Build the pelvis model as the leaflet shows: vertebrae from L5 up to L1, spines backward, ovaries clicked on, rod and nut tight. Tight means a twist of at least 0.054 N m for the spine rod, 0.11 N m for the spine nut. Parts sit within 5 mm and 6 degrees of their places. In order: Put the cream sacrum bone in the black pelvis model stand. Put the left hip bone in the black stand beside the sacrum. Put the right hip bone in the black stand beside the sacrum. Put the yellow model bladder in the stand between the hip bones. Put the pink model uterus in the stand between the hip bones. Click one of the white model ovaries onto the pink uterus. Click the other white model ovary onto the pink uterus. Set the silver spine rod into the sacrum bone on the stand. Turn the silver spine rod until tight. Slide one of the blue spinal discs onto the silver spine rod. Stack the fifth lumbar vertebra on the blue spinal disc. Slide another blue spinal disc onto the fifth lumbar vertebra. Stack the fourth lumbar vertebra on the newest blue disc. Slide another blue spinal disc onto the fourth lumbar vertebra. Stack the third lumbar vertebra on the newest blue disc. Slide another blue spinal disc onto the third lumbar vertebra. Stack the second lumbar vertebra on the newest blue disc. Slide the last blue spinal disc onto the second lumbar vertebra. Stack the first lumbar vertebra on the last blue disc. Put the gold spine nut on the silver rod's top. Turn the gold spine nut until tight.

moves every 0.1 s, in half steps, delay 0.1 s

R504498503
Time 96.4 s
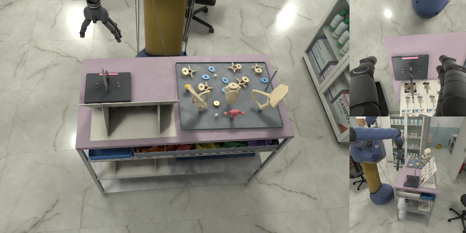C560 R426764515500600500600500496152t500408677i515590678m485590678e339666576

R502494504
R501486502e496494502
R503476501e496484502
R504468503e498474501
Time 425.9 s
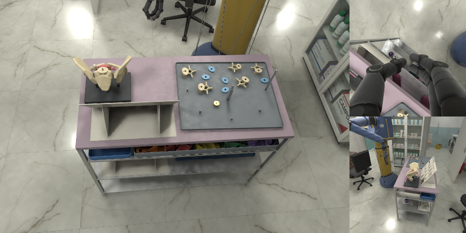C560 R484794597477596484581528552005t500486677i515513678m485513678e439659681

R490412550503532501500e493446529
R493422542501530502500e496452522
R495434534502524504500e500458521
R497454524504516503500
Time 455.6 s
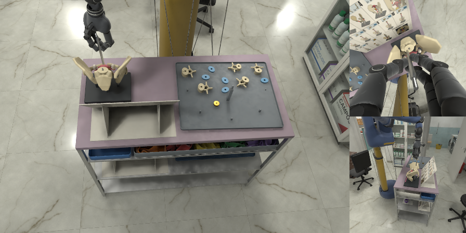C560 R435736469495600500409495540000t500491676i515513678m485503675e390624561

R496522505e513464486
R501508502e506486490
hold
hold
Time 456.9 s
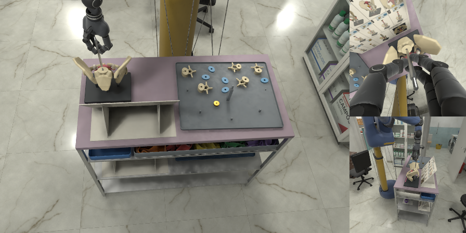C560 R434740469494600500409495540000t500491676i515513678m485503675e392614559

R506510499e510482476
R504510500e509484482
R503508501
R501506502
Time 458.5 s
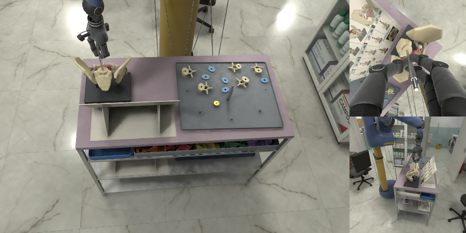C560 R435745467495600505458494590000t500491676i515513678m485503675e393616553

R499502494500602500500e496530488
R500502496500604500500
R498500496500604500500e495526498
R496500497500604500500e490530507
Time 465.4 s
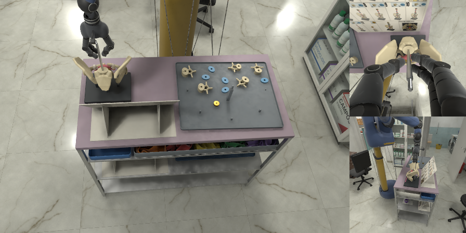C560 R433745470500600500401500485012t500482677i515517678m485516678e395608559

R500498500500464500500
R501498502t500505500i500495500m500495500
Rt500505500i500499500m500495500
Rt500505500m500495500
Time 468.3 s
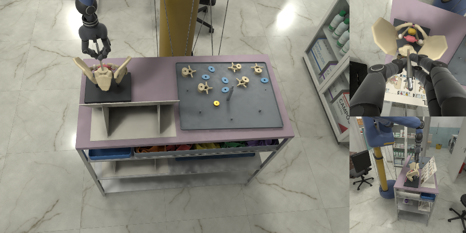C560 R432745466500600500598500518000t500490676i515512679m485502675e389628560

R498496501500596500500e497520499
R499496503500596500500
R499496503500596500500e496522502
R500494504501596502500
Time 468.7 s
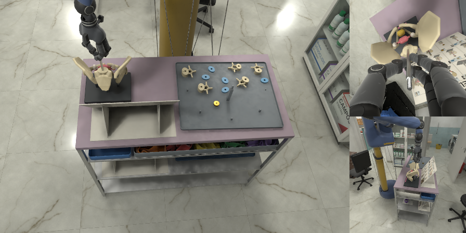C560 R431745467501600500581499441000t500490676i515512678m485502675e388632563

R501494506501596502500e497520499
R503496505500598500500
R505496504500596500500e496518502
R505496504500596500500
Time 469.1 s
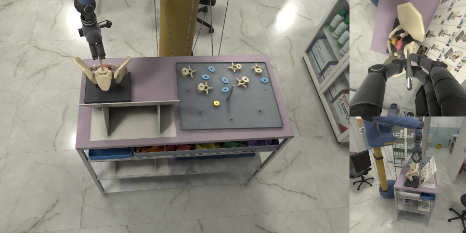C560 R431745468500600500522500402000t500490676i515512678m485502675e387636564

R506496503500596500500e497520499
R508496502500586500500e502494495
R508496502500574500500e510446485
R508494502500550500500e512438485
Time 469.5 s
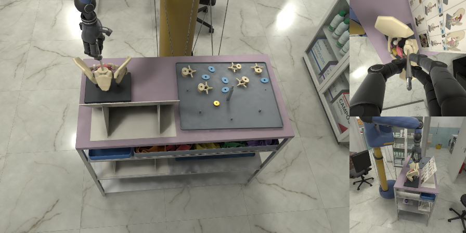C560 R431745469500600500463500407000t500489676i515511678m485502675e387637565

R507496501500522500500
Rt500511496i500488495m500498499
Rt500512495i500487494m500497499
Ri500486494
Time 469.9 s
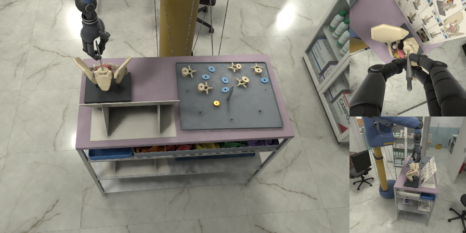C560 R432745469500600500442500418000t500490676i515512679m485502675e388629564

Rt500506497i500493497m500498499
Rt500500499i500499500m500500499
Rt500498500i500501500m500501500
Rt500497500i500502500m500503500
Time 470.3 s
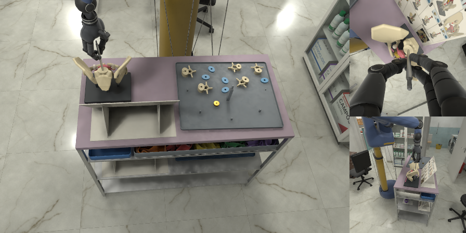C560 R432745469500600500443500418000t500489676i515512679m485502675e388629564

Rt500497500i500504500m500504501
Rt500495500i500504500m500509501
Ri500503499m500509502
R503496501i500501499m500508502
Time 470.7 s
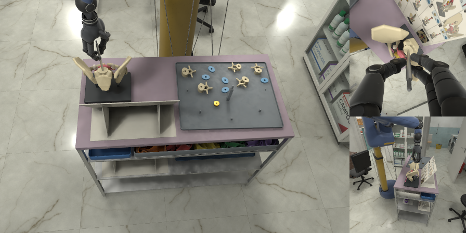C560 R432745469500600500443500418006t500484676i515516679m485509676e388629564

Rm500506501
Rm500504501
R503498501500486500500
R502498499500462500500
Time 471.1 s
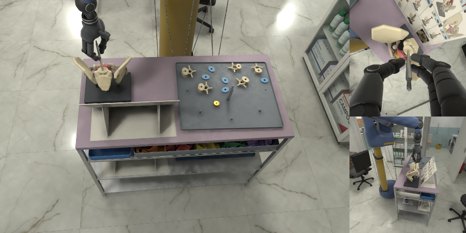C560 R432745469500600500443500418012t500482676i515517678m485515677e388628564

R501498497500436500500
R501496497498418501500e505486488
R500496496498406501500
R500498496500404500500e506484486
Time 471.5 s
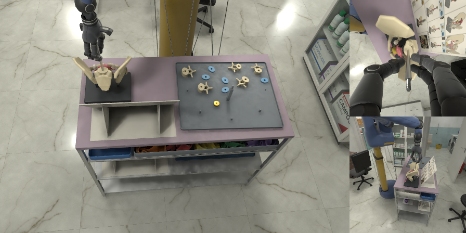C560 R432745468500600500492500400012t500482676i515517678m485516678e389624562

R502500495500404500500
R503498494500404500500e505488484
R504496495500404500500
R504498498500404500500e506486486
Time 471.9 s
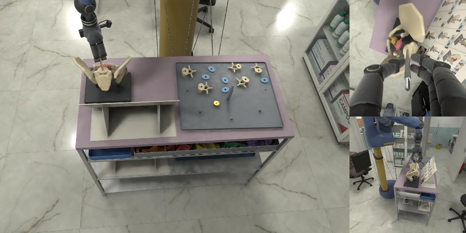C560 R431745467501600500560500420012t500482676i515517678m485516678e391620560

R504498498498406501500
R506498499498406501500e508486485
R507496501500404500500
R509496500500404500500e509484482
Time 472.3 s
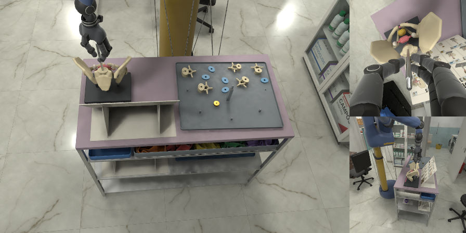C560 R432745466500600500596500470012t500482676i515517678m485516678e392617559

R509498500500404500500e506486486
R507498501500404500500e508486485
R507498501500404500500
R506498503500404500500e509482486
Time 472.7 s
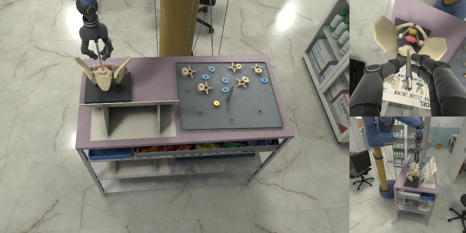C560 R433745466500600501587500549012t500482676i515517678m485516678e394611556

R507496505500402500500
R507496505498400501500e507482492
R506496506497402499500e509484491
R506498506499402498500e509482491
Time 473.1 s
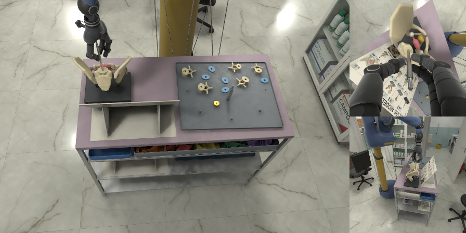C560 R434745467500600500532500595012t500482676i515517678m485516678e396606555

R505498509500404500500e510482488
R505498509500404500500e510482488
R502498508500404500500e510480490
R501498506500404500500e510480490
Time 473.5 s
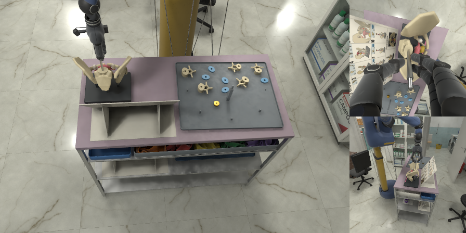C560 R435745468500600500469500595012t500482676i515517678m485516678e398602554

R499496507500404500500
R499496507500404500500e510480490
R497498506500406500500
R496496505499406498500
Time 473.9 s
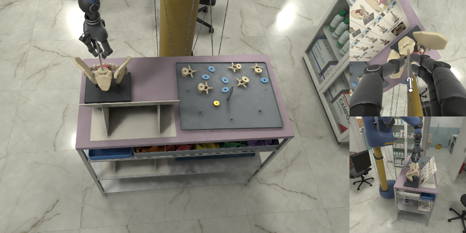C560 R434745469499600500410499543012t500482676i515517678m485516678e401595553

R495496503499406498500e512482489
R496496502500416500500
R499496503500434500500t500504500i500496500m500496500
R499496503500464500500i500495500
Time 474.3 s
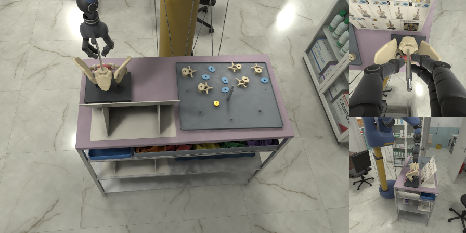C560 R433745469500600500401500485012t500482676i515517678m485516678e403591552

R501498502500488500500t500504500i500495500m500495500
Rt500504500i500495500m500495500
Rt500504500i500499500m500495500
Rt500499500m500495500
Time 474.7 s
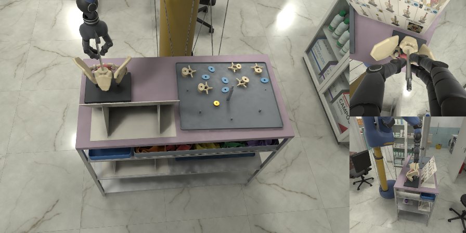C560 R433745470500600500405500469002t500487677i515512679m485510678e405590551

Rt500504498i500495498m500498499
Rt500508496i500491496m500496497
R503498501500504500500t500510496m500496497
R505496502500526500500i500491496m500496498e490518498
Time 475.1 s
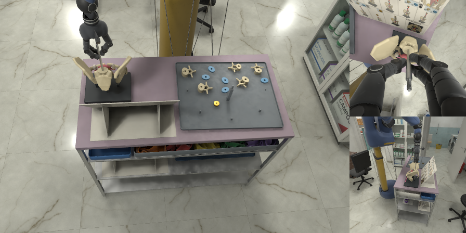C560 R433745470500600500405500469000t500488676i515512678m485506677e405590551

R505496502498552501500t500506498i500493498m500499500
R507496501498576501500t500505498m500501501
R507496501500590500500t500507497i500491497m500499500e485530501
R508496498500594500500t500509496i500490496m500498499
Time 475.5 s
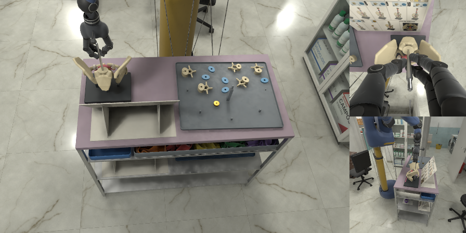C560 R434745469500600500401500513000t500489676i515512678m485505676e402594553

R507496496500596500500t500510495i500489495m500496498e486534499
R507496496500596500500t500511495i500488495m500496498e486534499
R505496497500596500500t500511495i500487495m500496498e487532498
R505496497500598500500
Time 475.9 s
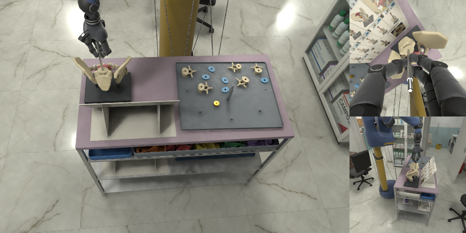C560 R434745468500600500434500575000t500490676i515512678m485503675e399600554

R505496497500596500500i500486495e490530494
R504496495500596500500
R504496495500596500500e490532494
R504496495500596500500
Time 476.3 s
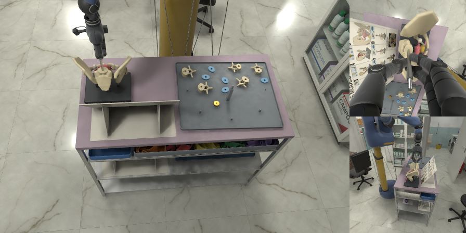C560 R434745467500600500500500600000t500490676i515512679m485503675e396605555

R502496495500596500500e492530493
R502496495500596500500
R500496496500598500500e491530496
R500496496500598500500
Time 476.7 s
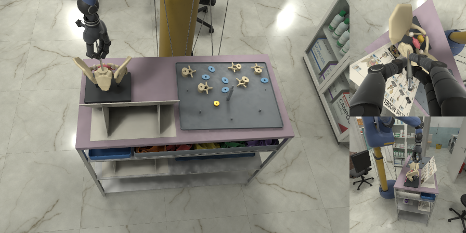C560 R433745466500600500566500575000t500490676i515512679m485503675e394610556

R498496496500600500500e492530498
R498496496500602500500
R497496499500600500500e493528499
R497496499500600500500
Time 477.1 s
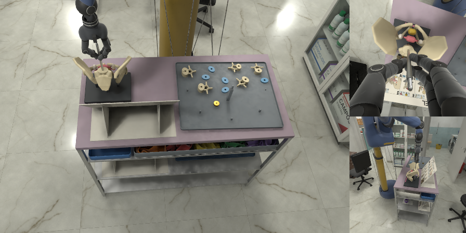C560 R432745466501600500600499509000t500490676i515512679m485503675e392615558

R497496499500600500500e492526502
R498496501501598502500
R499496503501596502500e492528502
R500496504498596501500
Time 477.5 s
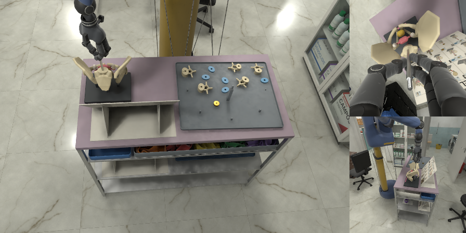C560 R431745467500600501580500440000t500489676i515511679m485503675e391620560

R500496504498596501500
R501496506500596500500e496524500
R503496505500596500500
R503496505500596500500
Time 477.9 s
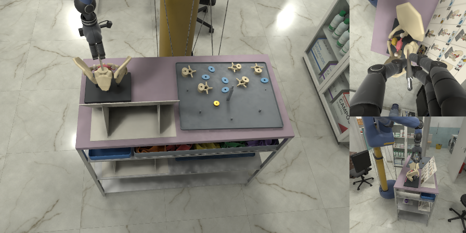C560 R431745468500600500520500402000t500489676i515511679m485503675e389624563

R503496505500596500500e498520496
R505496504500588500500
R505496504500572500500e499520494
R504496503500548500500
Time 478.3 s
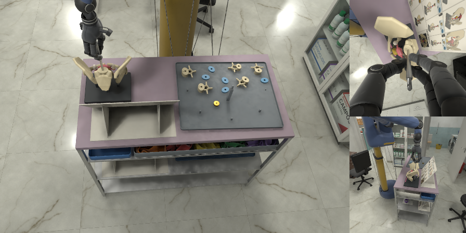C560 R432745469500600499455500411000t500489676i515511679m485503675e388627564

R503496501
hold
hold
Rt500508497i500491496m500498499
Rt500502499i500498499m500499500
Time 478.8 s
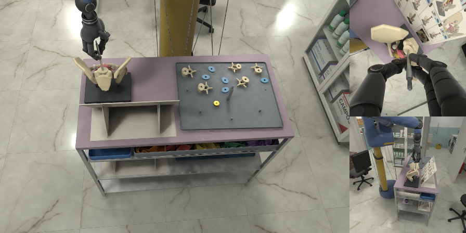C560 R432745469500600499443500418000t500489676i515511679m485503675e388628564

Rt500499500i500501500m500501500
Rt500498500i500502500m500503500
Rt500497500i500503500m500504500
Rt500496500i500505500m500507501
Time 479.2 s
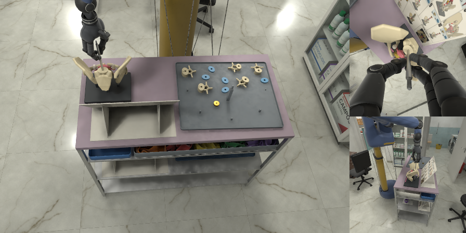C560 R432745469500600499443500418000t500487677i515513679m485504675e388628564

Rt500495500i500504499m500508502
Rt500497500i500502499m500508502
Rm500506502
Rm500504502
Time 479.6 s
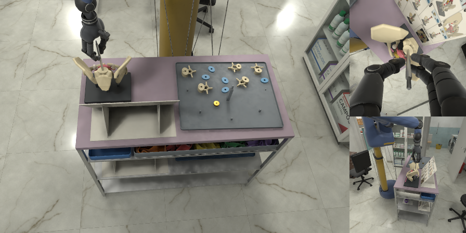C560 R432745469500600499443500418010t500482677i515517678m485513677e388628564

R503498501500492500500m500503501
R502498499500470500500
R500498500501444502500e502496487
R501496497501422502500
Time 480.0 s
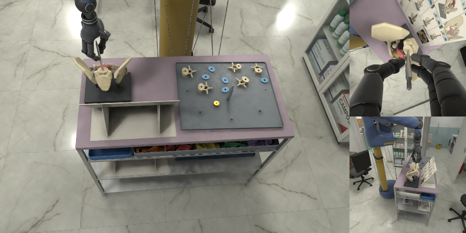C560 R431745469500600500456500410012t500482676i515517678m485516678e389627564

R501496493500408500500
R501498493500404500500e507484483
R503498494500404500500
R504496495500404500500e504490486
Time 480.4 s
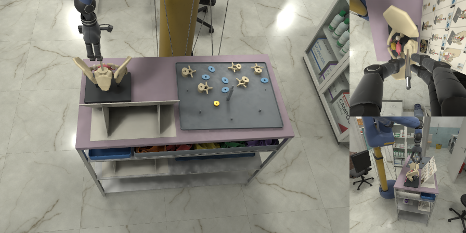C560 R431745468500600500523500403012t500482676i515517678m485516678e390623561

R506494494500404500500
R505496497500404500500
R505498497500406500500e506484486
R507498496500404500500
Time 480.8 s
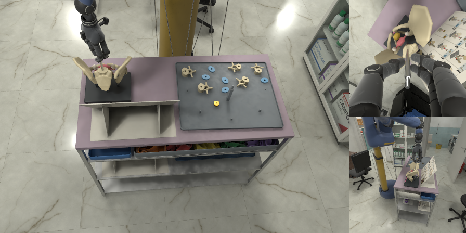C560 R431745467500600500581500442012t500482676i515517678m485516678e391618559

R508498498500404500500
R507498501500404500500e507486487
R509496500499402498500
R508498502500402500500
